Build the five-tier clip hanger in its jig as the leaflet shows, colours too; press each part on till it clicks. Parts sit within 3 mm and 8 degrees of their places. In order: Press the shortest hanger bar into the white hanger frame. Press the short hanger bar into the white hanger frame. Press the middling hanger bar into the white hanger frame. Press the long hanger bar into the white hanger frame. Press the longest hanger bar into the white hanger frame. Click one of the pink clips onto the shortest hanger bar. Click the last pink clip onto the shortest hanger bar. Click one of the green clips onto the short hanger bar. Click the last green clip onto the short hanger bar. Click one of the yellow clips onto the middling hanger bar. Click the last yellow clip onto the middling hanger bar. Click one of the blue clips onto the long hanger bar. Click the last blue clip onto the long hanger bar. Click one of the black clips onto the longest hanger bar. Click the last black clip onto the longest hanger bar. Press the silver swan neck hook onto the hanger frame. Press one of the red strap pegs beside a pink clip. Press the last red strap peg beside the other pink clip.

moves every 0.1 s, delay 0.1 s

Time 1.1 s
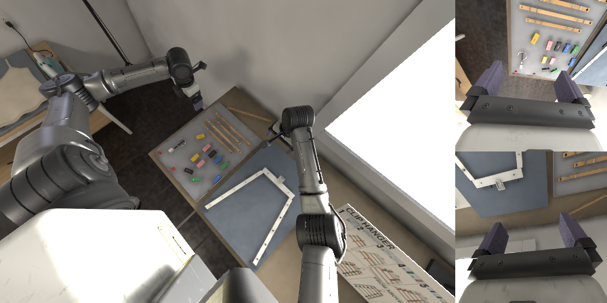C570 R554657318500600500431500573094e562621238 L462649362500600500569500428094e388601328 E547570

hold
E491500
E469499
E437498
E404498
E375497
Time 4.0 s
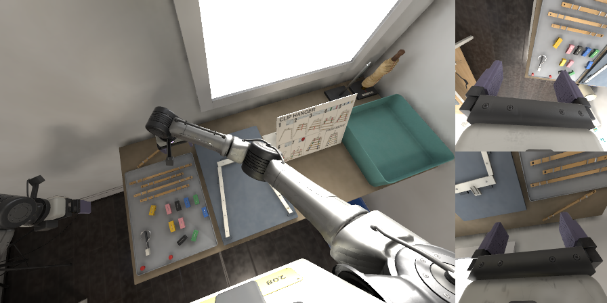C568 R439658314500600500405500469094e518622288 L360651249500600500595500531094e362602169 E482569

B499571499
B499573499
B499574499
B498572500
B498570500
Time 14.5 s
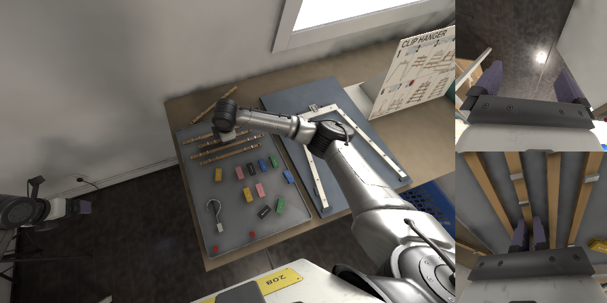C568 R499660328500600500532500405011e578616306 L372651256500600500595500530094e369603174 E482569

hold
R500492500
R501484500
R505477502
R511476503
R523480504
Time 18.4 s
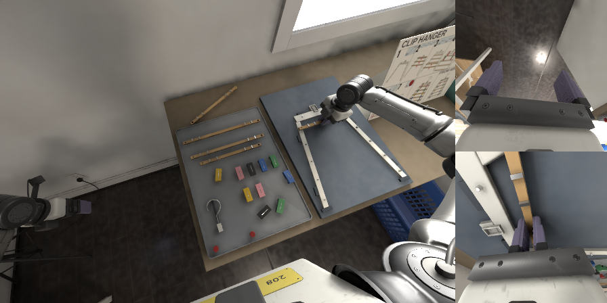C568 R602654345500600500532500405011e643588277 L372651256500600500595500530094e369603174 E482569

R500508499
R500511499
R500513499
hold
hold
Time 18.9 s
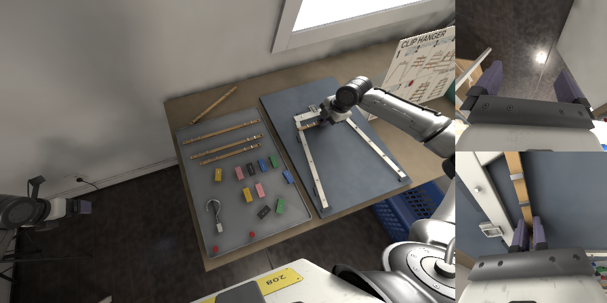C568 R602654345500600500532500405011e643588277 L372651256500600500595500530094e369603174 E482569

hold
R500505500
R500500500
R500498500
hold
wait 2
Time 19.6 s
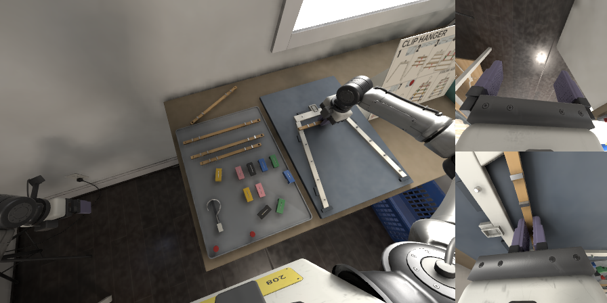C568 R602654345500600501532501405011e643588277 L372651256500600500595500530094e369603174 E482569

hold
R500499500
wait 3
R500501500499500500510
R500502500499500500515
hold
hold
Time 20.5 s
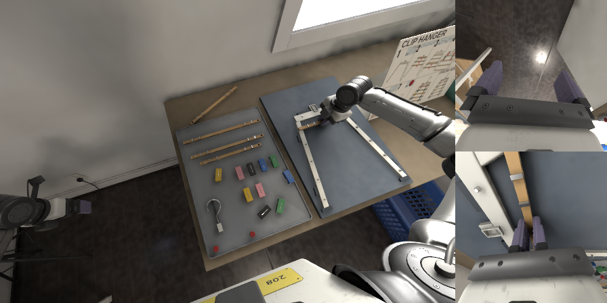C568 R602654345500600500532500405014e643588277 L372651256500600500595500530094e369603174 E482569

hold
hold
hold
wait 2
R500493500
R499486499
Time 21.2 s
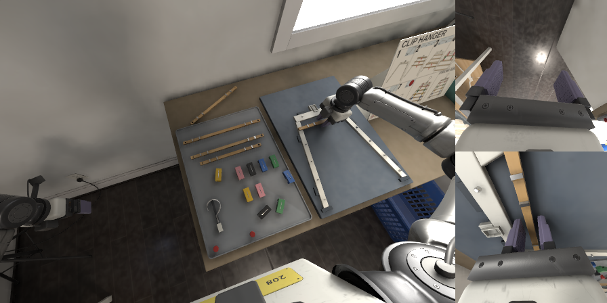C568 R602653345500600500532500405026e643588277 L372651256500600500595500530094e369603174 E482569

R490484496e502493500
R478489492e499496503
R462494487
R449498482
R442501479
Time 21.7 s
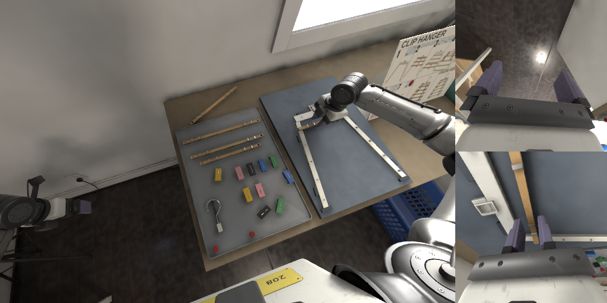C568 R588648339500600500532500405026e641588279 L372651256500600500595500530094e369603174 E482569

R439501478
R438501478
R438501478
R438501478
R438501478
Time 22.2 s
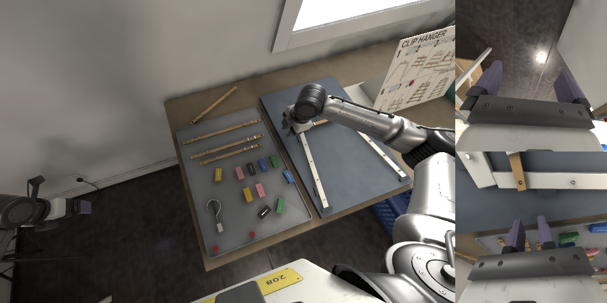C568 R556649328500600500532500405026e628600290 L372651256500600500595500530094e369603174 E482569

R438500478e459521524
R438500478
R439500479
R439501478
R443502479
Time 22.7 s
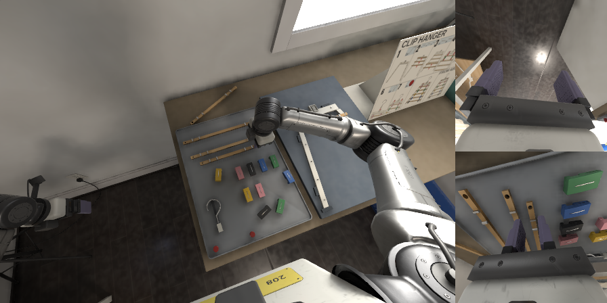C568 R520649316500600500532500405026e603611301 L372651256500600500595500530094e369603174 E482569

R449503482
R461504487
R474506491
R487507495
R496508498
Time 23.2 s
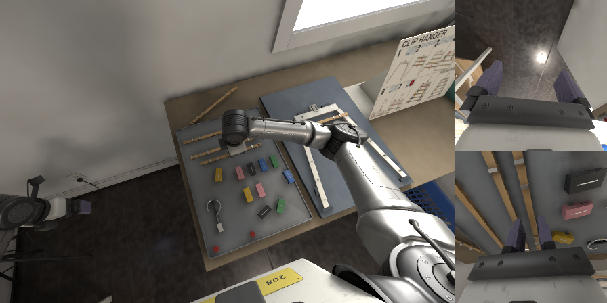C568 R505652311500600500532500405026e586617304 L372651256500600500595500530094e370603174 E482569

R500506500
R501503500
hold
hold
R500506500
R500511500
